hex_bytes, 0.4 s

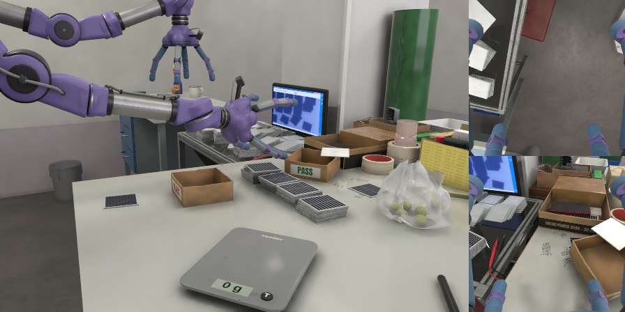R 101 227 1184, 73 23 65, 35 69 -64, 195, tips 0 -110 179, 110 0 178, 0 109 179, -110 0 179. L -192 101 1485, 0 100 0, -2 0 -100, 195, tips 0 110 179, 110 0 179, 0 -110 179, -110 0 179. Camera 361, 0 26 96, 100 0 0

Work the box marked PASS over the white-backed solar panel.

8867AF808800800800000800800800800800800800800800800800800800800800800800800000800800800800800800800800800800800800
